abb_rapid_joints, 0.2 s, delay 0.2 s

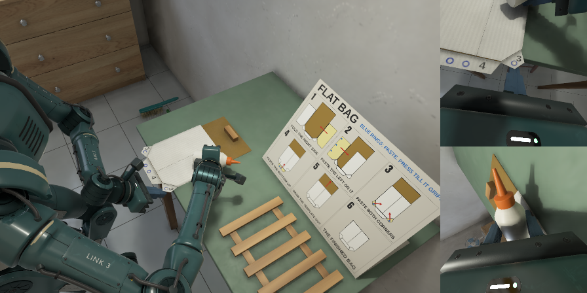R joints 52 48 -76 98 72 -30 -102, 523 -105 36, 44 63 -64, -36 -53 -77, 45. L joints 31 -5 -88 97 -15 -102 -95, 341 -116 -2, 71 0 -71, 1 -100 0, 0. Torso joints 389. Base. Camera 239 -613 837, 32 53 -79, 86 -51 1
T_ROB_R: MoveAbsJ [52.3,48.2,-75.6,98.4,72.4,-29.6,-101.6], vmax, fine, tool0;
T_ROB_R: g_MoveTo 44.7;
T_ROB_L: MoveAbsJ [30.9,-5.3,-87.9,97.1,-14.5,-101.9,-94.8], vmax, fine, tool0;
T_ROB_L: g_MoveTo 0.0;
Set_torso [389.1];
Set_base [0.0,0.0,0.0];

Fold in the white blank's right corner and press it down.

T_ROB_R: MoveAbsJ [52.2,48.2,-75.6,98.3,72.5,-29.6,-101.7], vmax, fine, tool0;
T_ROB_R: g_MoveTo 34.8;
T_ROB_L: MoveAbsJ [33.2,-3.5,-85.1,102.2,-12.3,-104.7,-97.9], vmax, fine, tool0;
Set_base [0.1,0.0,0.0];
